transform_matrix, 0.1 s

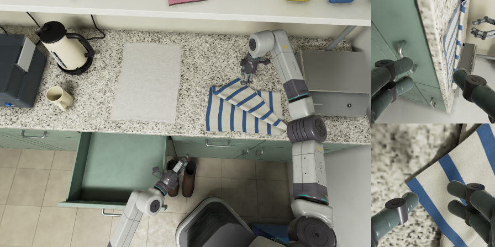R 601 -645 969, -4 5 -100, -79 61 6, 30, tips 0 -24 145, 12 23 146, -12 23 146. L 499 -158 942, 17 -93 -34, 6 -34 94, 42, tips 0 30 145, 12 -29 147, -12 -29 147. Camera 414 -78 1854, 22 -21 -95, -67 -74 1
right matrix: -0.617 -0.786 -0.042 0.601 -0.787 0.615 0.047 -0.645 -0.011 0.062 -0.998 0.969; gripper: 0.030; thumb: 0.000 -0.024 0.145; index: 0.012 0.023 0.146; middle: -0.012 0.023 0.146
left matrix: 0.984 0.062 0.165 0.499 0.177 -0.336 -0.925 -0.158 -0.002 0.940 -0.342 0.942; gripper: 0.042; thumb: 0.000 0.030 0.145; index: 0.012 -0.029 0.147; middle: -0.012 -0.029 0.147

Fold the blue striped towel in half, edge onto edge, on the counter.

right matrix: -0.769 -0.638 -0.046 0.618 -0.640 0.767 0.047 -0.648 0.005 0.066 -0.998 0.961; thumb: 0.000 -0.025 0.145; index: 0.012 0.023 0.147
left matrix: 0.984 0.062 0.165 0.500 0.176 -0.336 -0.925 -0.157 -0.002 0.940 -0.342 0.941; thumb: 0.000 0.030 0.146
